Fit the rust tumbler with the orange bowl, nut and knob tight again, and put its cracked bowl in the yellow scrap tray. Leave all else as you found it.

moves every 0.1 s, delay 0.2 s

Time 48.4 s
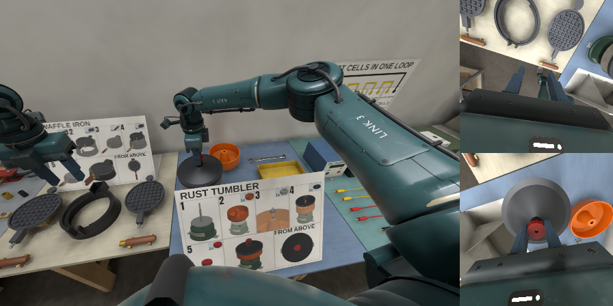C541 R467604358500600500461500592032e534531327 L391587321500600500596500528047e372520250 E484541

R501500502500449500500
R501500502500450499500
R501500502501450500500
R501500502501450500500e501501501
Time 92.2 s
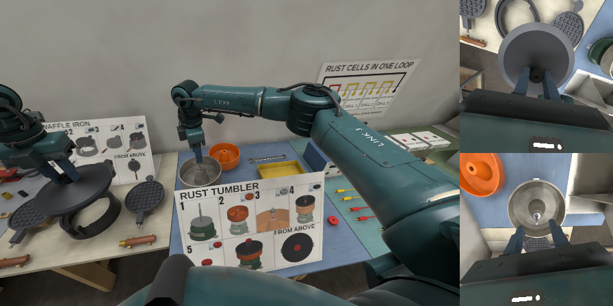C541 R467600359500600500536500407050e536540328 L390587322500600500596500528027e371520250 E484541

R501520500500484500500
R500520500500484500500
R500520500500486500500
R500518500500490500500
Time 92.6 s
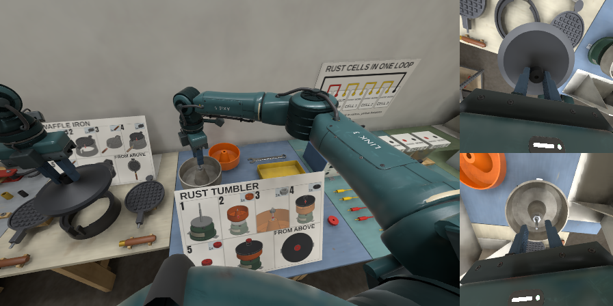C541 R467607358500600500554500416028e536545328 L390587322500600500596500528027e371520250 E484541

R500514500500495500500
R500511500
R500507500
R500504500
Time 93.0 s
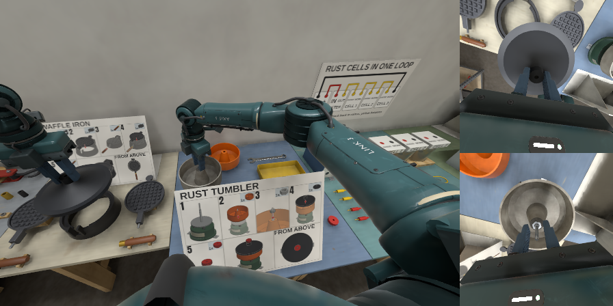C541 R467614359500600500564500423028e536548328 L390587322500600500596500528027e371520250 E484541

hold
hold
hold
hold
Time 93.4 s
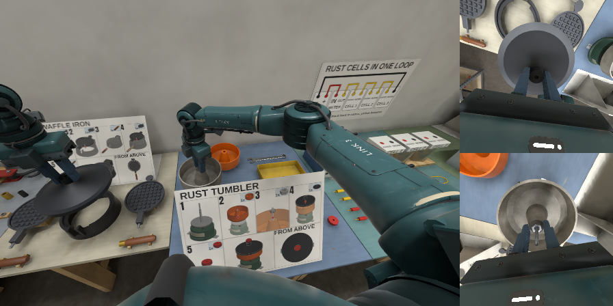C541 R467615358500600500564500423028e536549328 L390587322500600500596500528027e371520250 E484541

hold
R500500500500500500472
hold
hold
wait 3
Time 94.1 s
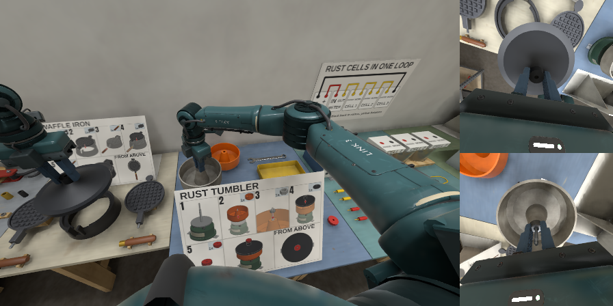C541 R467615358500600500564500423016e535549328 L390587322500600500596500528027e371520250 E484541

R500500501500495500500
R500500501500485500500
R500500501500475500500
R500500501500467500500
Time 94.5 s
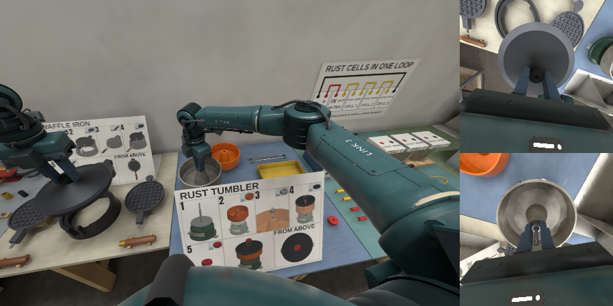C541 R467615358500600500571500430016e535549328 L390587322500600500596500528027e371520250 E484541

R500500501500460500500
R500500501500453500500
R500500501500450499500
R500500501500449499500
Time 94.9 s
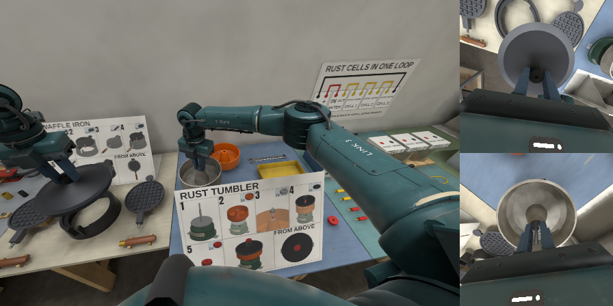C541 R467615359500600500600500491016e536549328 L390587322500600500596500528027e371520250 E484541

R500500501501449500500
R500500501501449500500
R500500501500449499500
R500500501500449499500
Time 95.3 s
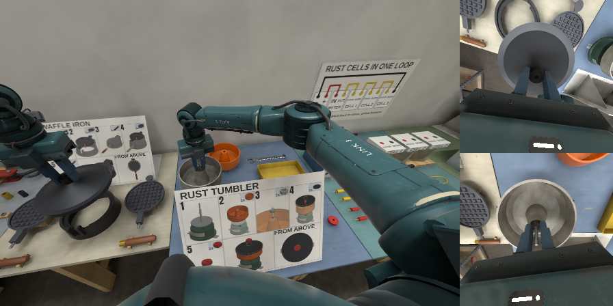C541 R467615358500600500578500563016e536549328 L390587322500600500596500528027e371520250 E484541

R500500501501449499500
R500500501501449500500
R500500501500449500500
R500500501500449500500
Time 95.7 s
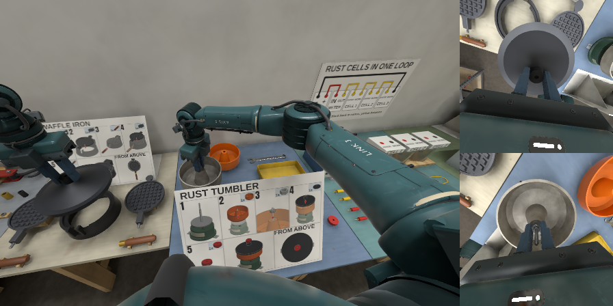C541 R467615358500600500512500599016e535549328 L390587322500600500596500528027e371520250 E484541

R500500501500449500500
R500500501500449499500
R500500501501449499500
R500500501501449500500
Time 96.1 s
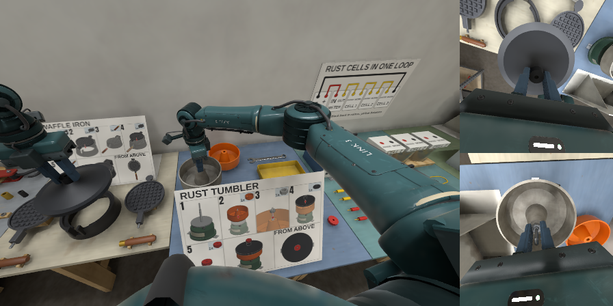C541 R467615358500600500447500585016e535549328 L390587322500600500596500528027e371520250 E484541

R500500501500449500500
R500500501500450499500
R500500502500449499500
R500500502500449499500
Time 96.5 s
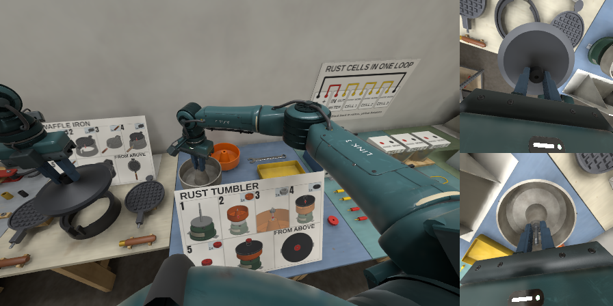C541 R467615358500600500403500523016e535549328 L390587322500600500596500528027e371520250 E484541

R500500502500449500500
R500500502501450500500
R500500502501461500500
R500500501501481500500
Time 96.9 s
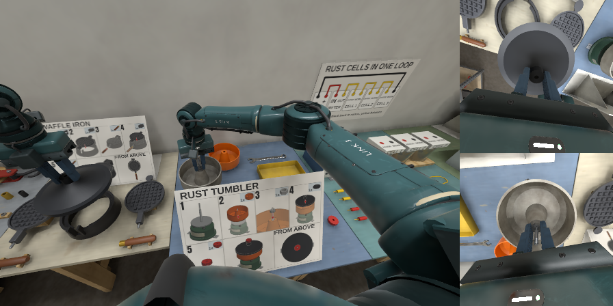C541 R467615358500600500414500449016e536549328 L390587322500600500596500528027e371520250 E484541

hold
hold
R500500501500500500515
R500500501500500500510
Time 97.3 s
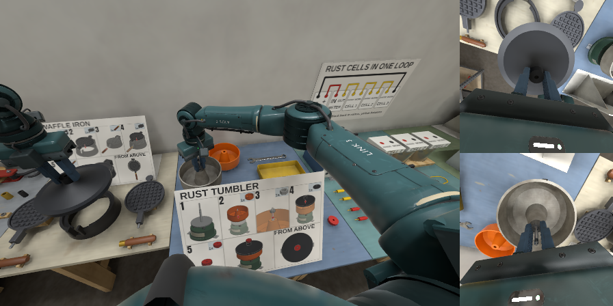C541 R467615358500600500424500435016e536549328 L390587322500600500596500528027e371520250 E484541

hold
hold
R500500500500504500500
R500500500500523500500
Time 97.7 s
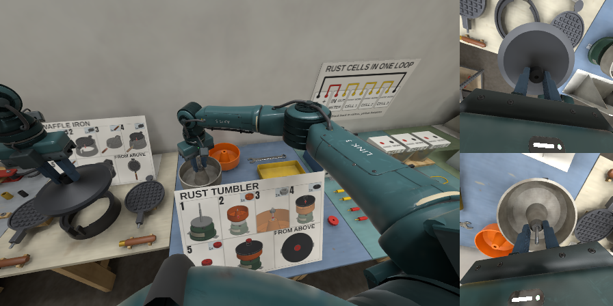C541 R467615358500600500423500436026e536549328 L390587322500600500596500528027e371520250 E484541

R500500500500543500500
R499500500500551500500
R500500500500552500500
R500500500500553501500
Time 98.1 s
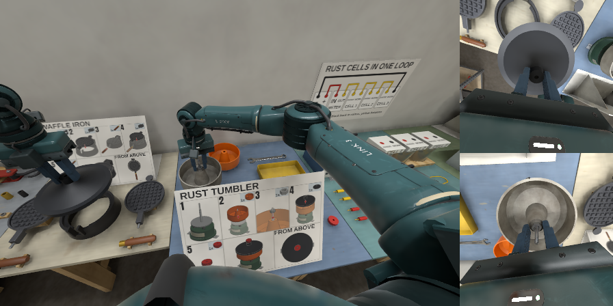C541 R467615359500600500401500483026e535549328 L390587322500600500596500528027e371520250 E484541

R500500500501553501500
R500500500500553500500
R500500500500553500500
R500500499500553501500e500497501
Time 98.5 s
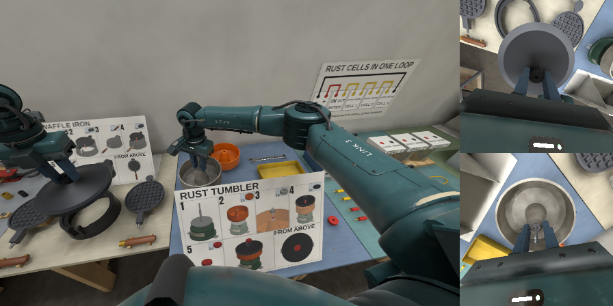C541 R467615359500600500426500567026e535549328 L390587322500600500596500528027e371520250 E484541

R500500499500553501500
R500500501500553500500
R500500500500553500500
R500500499500553501500
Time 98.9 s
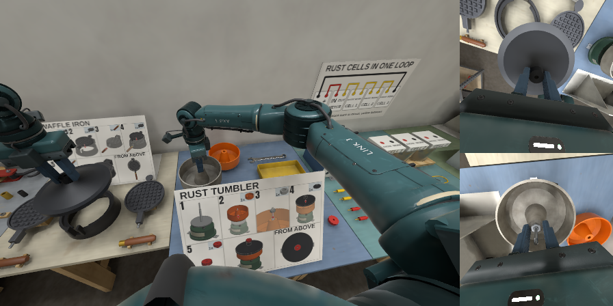C541 R467615359500600500497500600026e535548328 L390587322500600500596500528027e371520250 E484541

R500500500500553501500
R500500500500552500500
R500500500500552500500
R500500500500553501500
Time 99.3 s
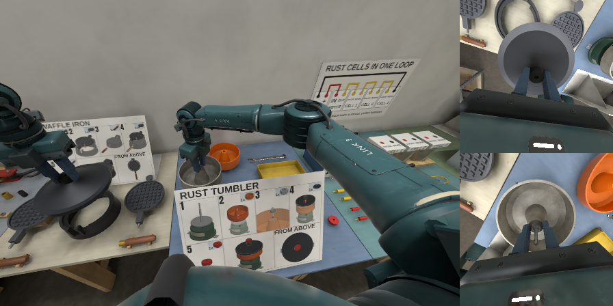C541 R467615359500600500562500578026e535548328 L390587322500600500596500528027e371520250 E484541

R500500500500553501500
R500500500500553500500
R500500500500553500500
R500500500500553500500
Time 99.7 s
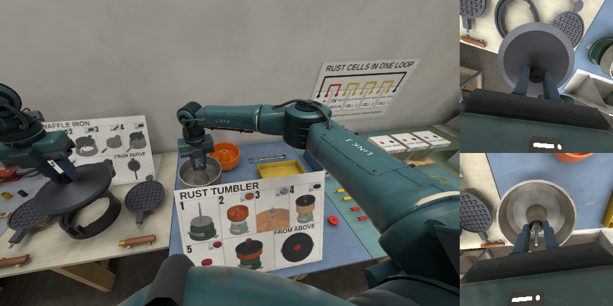C541 R467615359500600500600500509026e535548328 L390587322500600500596500528027e371520250 E484541

R500500500500554500500
R500500500500554500500
R500500500500553500500
R500500500500552501500
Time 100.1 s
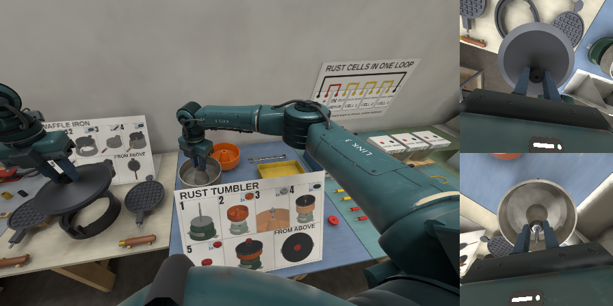C541 R467615359500600500568500427026e535548328 L390587322500600500596500528027e371520250 E484541

R500500500501549501500
R501500500500531500500
hold
hold
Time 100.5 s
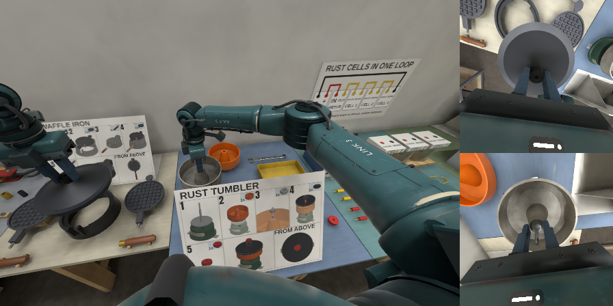C541 R467615359500600500518500402026e536549328 L390587322500600500596500528027e371520250 E484541

hold
R500500500500500500474
hold
hold
hold
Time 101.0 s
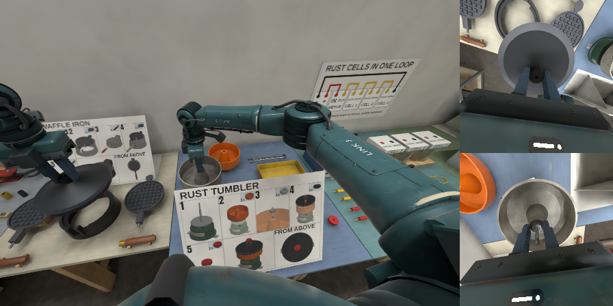C541 R467615358500600500518500402018e536549328 L390587322500600500596500528027e371520250 E484541

hold
hold
R500500501501488500500
R500500501501467500500
R500500501500452500500
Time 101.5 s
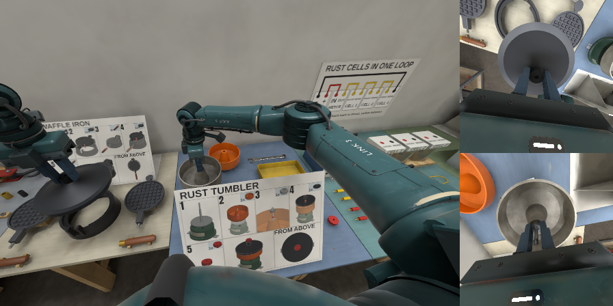C541 R467615358500600500520500402016e536549328 L390587322500600500596500528027e371520250 E484541

R500500501500448500500
R500500501501447500500
R500500501501446499500
R500500501500447499500
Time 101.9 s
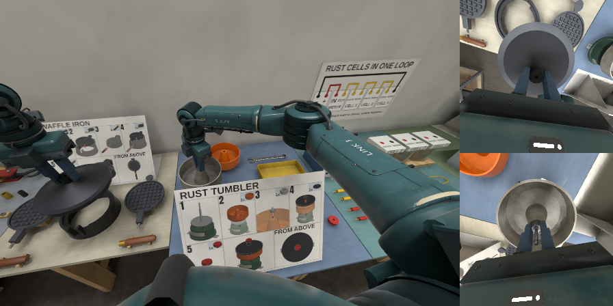C541 R467615358500600500579500439016e536549328 L390587322500600500596500528027e371520250 E484541

R500500501500447500500
R500500501500447500500
R500500501500447500500
R500500501501448500500
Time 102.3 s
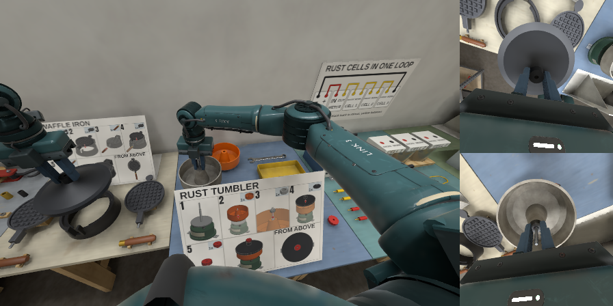C541 R467615358500600500597500525016e536549328 L390587322500600500596500528027e371520250 E484541

R500500501501447499500
R500500501500447499500
R500500501500447499500
R500500501500447500500
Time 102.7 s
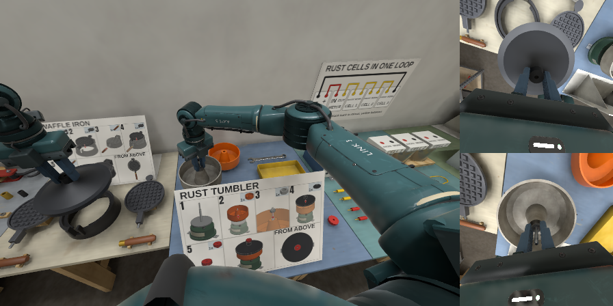C541 R467615358500600500550500587016e535549328 L390587322500600500596500528027e371520250 E484541

R500500501500446500500
R500500501501447500500
R500500501501447500500
R500500501501447499500
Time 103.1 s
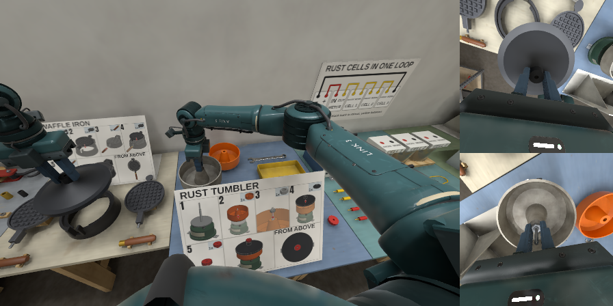C541 R467615358500600500472500596016e536549328 L390587322500600500596500528027e371520250 E484541

R500500501500447499500
R500500501500447499500
R500500501500447500500
R500500501500447500500
